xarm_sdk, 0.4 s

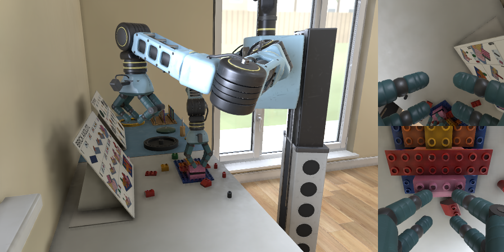R 287 18 75, -4 13 -99, -95 -32 0, 21, tips 18 -17 131, 19 20 131, -19 19 131, -19 -19 132. L 422 339 318, 0 1 -100, 94 -34 0, 22, tips 19 19 109, 19 -19 109, -19 -19 109, -19 19 109. Base. Camera 211 1041 511, 10 -96 -27, -99 -10 -1
right.set_servo_cartesian([287.5, 17.7, 74.8, 180.0, 7.7, -71.2])
right.set_gripper_position(160)
right.move_thumb(18.5, -17.2, 131.3)
right.move_index(18.6, 20.0, 131.2)
right.move_middle(-18.6, 18.7, 131.5)
right.move_ring(-18.6, -18.7, 131.7)
left.set_servo_cartesian([421.7, 339.4, 318.1, 180.0, -0.3, 70.3])
left.set_gripper_position(168)
left.move_thumb(18.5, 19.1, 109.2)
left.move_index(18.6, -19.2, 109.1)
left.move_middle(-18.6, -19.1, 108.9)
left.move_ring(-18.6, 19.4, 109.3)
base.move(0.0, 0.0, 0.0)

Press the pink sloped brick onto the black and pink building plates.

right.set_servo_cartesian([289.1, 19.2, 57.6, 180.2, 7.9, -71.2])
right.set_gripper_position(0)
right.move_thumb(18.4, -11.3, 128.9)
right.move_index(18.6, 9.3, 127.9)
right.move_middle(-18.6, 9.4, 127.8)
right.move_ring(-18.6, -9.2, 128.0)
left.set_servo_cartesian([422.9, 340.1, 317.3, 180.0, -0.3, 70.3])
left.set_gripper_position(170)
left.move_thumb(18.5, 18.8, 109.1)
left.move_index(18.6, -19.5, 109.2)
left.move_middle(-18.6, -19.4, 109.1)
left.move_ring(-18.6, 19.4, 109.4)
base.move(0.1, 0.1, 0.0)
